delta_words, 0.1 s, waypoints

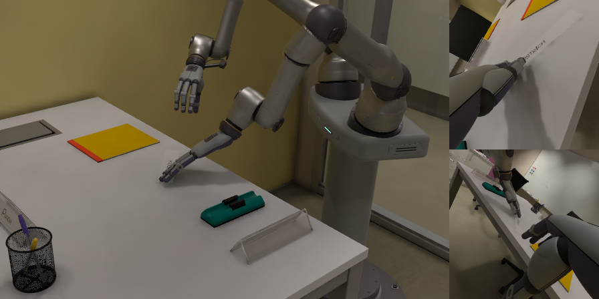R -89 705 1763, -7 93 -37, -19 -38 -91, 105, tips 17 -10 136, 28 112 138, 5 113 138, -17 113 134. L -32 774 1395, 3 98 -20, 99 1 16, 34, tips 61 -114 82, 33 -159 105, 5 -170 111, -22 -160 106. Camera 1509, 1 43 90, 100 -3 0

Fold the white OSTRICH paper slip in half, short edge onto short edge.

R left 1 down 1 away 1 tipaway 0 close 1t500500500i500500500m500500500r500500500 L right 10 away 70 cw 3 tipright 2 close 4t500500500i499505505m500503503r500500500
